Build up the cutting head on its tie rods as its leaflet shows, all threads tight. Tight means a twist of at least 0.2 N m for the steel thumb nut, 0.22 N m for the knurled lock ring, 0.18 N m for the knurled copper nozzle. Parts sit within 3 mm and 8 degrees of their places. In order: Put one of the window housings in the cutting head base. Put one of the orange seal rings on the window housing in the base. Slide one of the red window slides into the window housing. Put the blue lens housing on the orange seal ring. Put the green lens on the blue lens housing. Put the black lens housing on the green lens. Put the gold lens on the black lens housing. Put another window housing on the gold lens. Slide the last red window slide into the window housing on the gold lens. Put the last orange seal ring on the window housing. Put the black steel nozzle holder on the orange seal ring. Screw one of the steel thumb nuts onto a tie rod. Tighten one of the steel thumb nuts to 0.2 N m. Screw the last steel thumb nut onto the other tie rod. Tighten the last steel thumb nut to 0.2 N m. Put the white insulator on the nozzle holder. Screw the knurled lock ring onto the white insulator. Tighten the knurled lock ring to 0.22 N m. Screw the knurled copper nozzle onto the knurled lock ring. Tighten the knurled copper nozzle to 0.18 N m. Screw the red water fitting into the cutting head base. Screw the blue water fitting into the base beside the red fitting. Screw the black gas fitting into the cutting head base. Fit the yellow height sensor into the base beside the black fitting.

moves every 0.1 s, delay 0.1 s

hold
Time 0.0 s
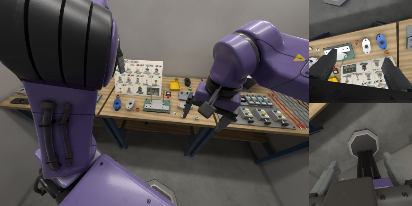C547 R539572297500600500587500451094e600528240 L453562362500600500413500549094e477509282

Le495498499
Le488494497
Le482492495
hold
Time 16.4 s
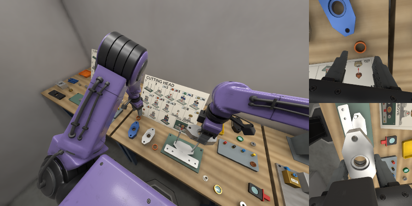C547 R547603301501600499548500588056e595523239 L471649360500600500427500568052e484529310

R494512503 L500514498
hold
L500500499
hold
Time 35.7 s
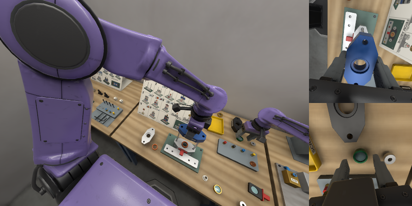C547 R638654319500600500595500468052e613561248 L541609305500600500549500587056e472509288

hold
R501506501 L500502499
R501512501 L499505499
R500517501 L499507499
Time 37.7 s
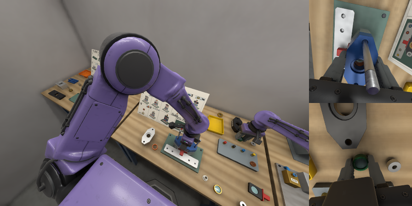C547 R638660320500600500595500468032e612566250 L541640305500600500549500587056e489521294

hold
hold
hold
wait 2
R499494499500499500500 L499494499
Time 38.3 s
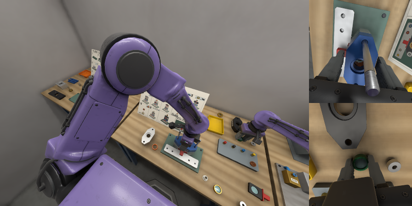C547 R638660320500600500595500468032e612566250 L541641305500600500549500587066e489521294

R494487499500498500500 L500486499500501500500
R480480499500495500500 L500470500500506500500
R462476498500492500500 L499455500500511500500
R444473498500488500500 L497440501500518500500
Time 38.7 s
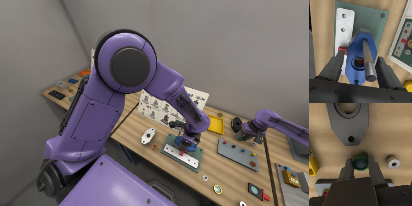C547 R634656320500600500596500471032e611559249 L541635305500600500551500586066e484517293

R432471497500485500500e493462492 L493431502500523500500
R427470496500483500500e490464494 L485428505500528500500
R425470496499482500500e487467496 L475430509500531500500
R425470497499482500500 L461439514500533500500
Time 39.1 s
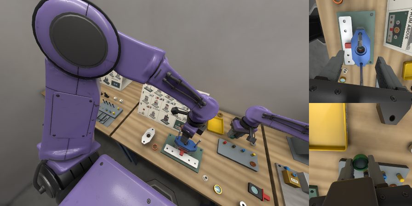C547 R613646319501600501599499487032e609547246 L539612306500600500572499569066e467510295

R424470497499483501500 L448450518499534501500e422504526
R424471497499483501500 L437467522499533501500e414520538
R424472496499484501500 L430480525500532501500e410537544
R423474493499483500500 L427494527500528501500e411550540
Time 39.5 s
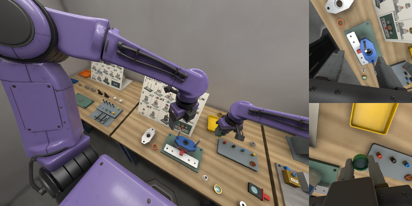C547 R588636318500600500600500507032e602537248 L522596312501600500593499536066e439514305

R424478489500483500500 L427502526500526501500e415561531
R424484481500482500500 L427509525500523501500e420568520
R427491475500481501500 L428513525500522501500e425576509
R433498472499483501500 L428518525501522501500e433584500
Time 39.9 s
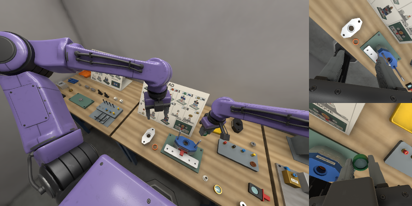C547 R563630313501600500596499527032e593530249 L497596321501600500600499507066e410536313

R443505473499486501500 L429523525501524502500e441589491
R460510480499490501500 L433531523501527502500
R477512487500493501500 L439539521500529502500
R490509494 L452547516500530502500
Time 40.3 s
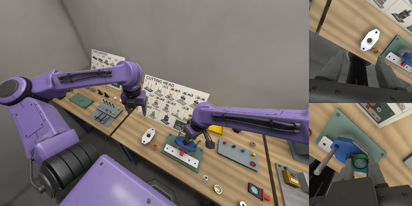C547 R545631305501600500591500542032e588529252 L474604329501600500598499479066e392567308

L467548511500528502500
L482541505500522502500
L491530502500515501500
L497517501
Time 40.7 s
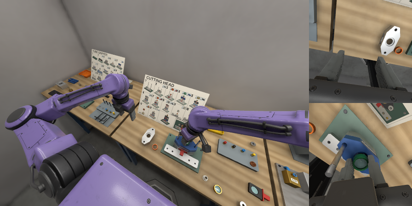C547 R543633304500600500590500544032e587529252 L463619333500600500587500450066e387582301

hold
L500502500501501500500
hold
hold
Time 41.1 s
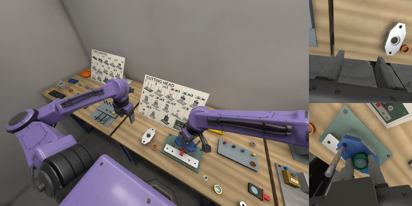C547 R543633304500600500590500544032e587529252 L462622333500600500584500446066e387583300

R500503500
R501506500
R501508500
R501508500
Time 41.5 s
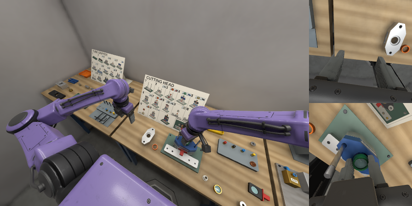C547 R543634304500600500590500544032e587529253 L462622333500600500584500446066e387583300

R500507499
R500506499
R500505500
hold
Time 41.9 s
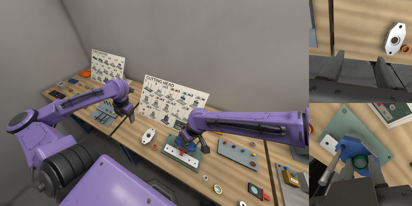C547 R543636304500600500590500544032e587530254 L462622333500600500584500446066e387583301

hold
hold
R500502500500500500510
hold
hold
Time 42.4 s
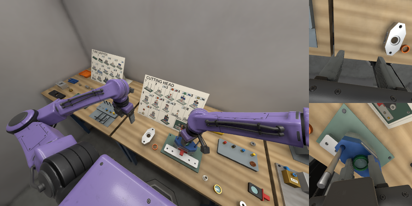C547 R543637304500600500590500544042e586530254 L462622333500600500584500446066e387583300

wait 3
R500495500
R503488501500502500500
R515479504500511500500e508491487
R530476507500521500500e513490482
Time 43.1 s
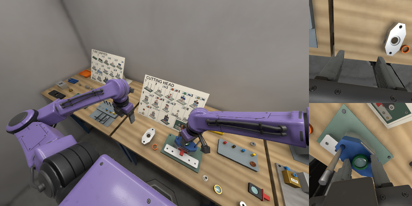C547 R544634305500600500591500541042e587529252 L462622333500600500584500446066e387583300

R550483512500526500500e520495481
R565494515500525500500e523502484
R574504518500521500500e526510488
R577510519500518500534e526516492
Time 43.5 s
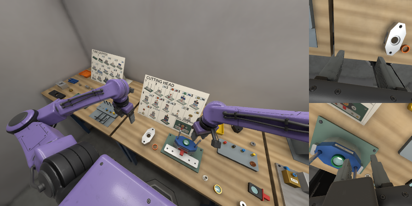C547 R563630309500600500599500514042e594529247 L462622333500600500584500446066e387583300

R576514519500517500500e525519496
R576515518500518499500e522521499
R576516518500520499500e519523502
R576516518500521499500e516525504
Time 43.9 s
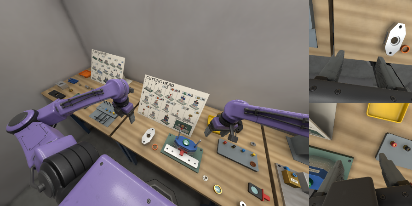C547 R589635316500600500600500493076e602536245 L462622333500600500584500446066e387583300

R576517519500521499500e515529506
R574516519501521499500
R570515517501519499500
R561513515501517499500
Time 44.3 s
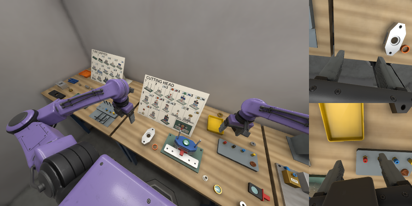C547 R614640322500600500595500468076e607545248 L462622333500600500584500446066e386583300

R546510512500513499500
R531507509500509499500
R516503505
hold
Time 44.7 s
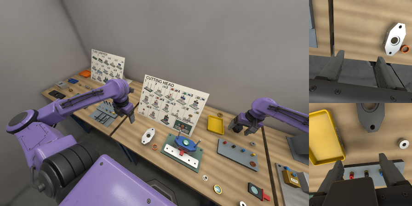C547 R627643325500600499590500457076e608553251 L462622333500600500584500446066e386583300

hold
R500500500
hold
B501500500
